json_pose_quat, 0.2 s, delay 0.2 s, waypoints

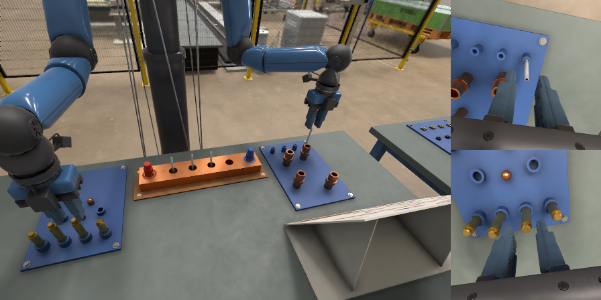R 569 -247 104, 0 0 -100, -1 100 0, 28. L 361 470 113, 0 0 -100, -1 100 0, 26. Base. Camera 912 -15 539, -72 22 -65, 25 97 5
{"right": {"position": [0.569, -0.247, 0.104], "rotation": [0.001, 0.006, -1.000, -0.002], "gripper": 0.028}, "left": {"position": [0.361, 0.470, 0.113], "rotation": [0.001, -0.006, 1.000, 0.000], "gripper": 0.026}, "base": [0.000, 0.000, 0.000]}

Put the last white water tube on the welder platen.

{"right": {"position": [0.569, -0.246, 0.104], "rotation": [-0.002, 0.006, -1.000, 0.000]}, "left": {"position": [0.362, 0.471, 0.075], "rotation": [0.000, -0.006, 1.000, 0.001]}}
